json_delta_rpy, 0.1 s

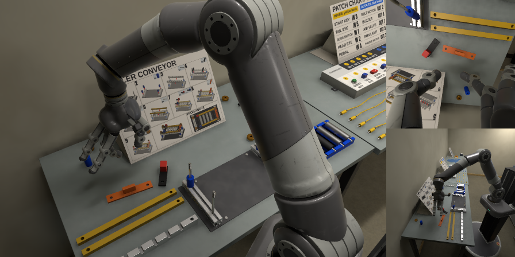R 617 -86 967, -1 0 -100, 34 94 0, 43, tips 0 -34 176, 30 122 160, 0 32 178, -30 124 157. Base. Camera 86 347 1635, 41 -61 -67, -84 -55 -1

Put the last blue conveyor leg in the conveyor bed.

{"arm": {"position": {"x": 18.7, "y": 6.5, "z": -6.9}, "rotation": {"roll": -0.1, "pitch": 0.1, "yaw": 0.4}}}
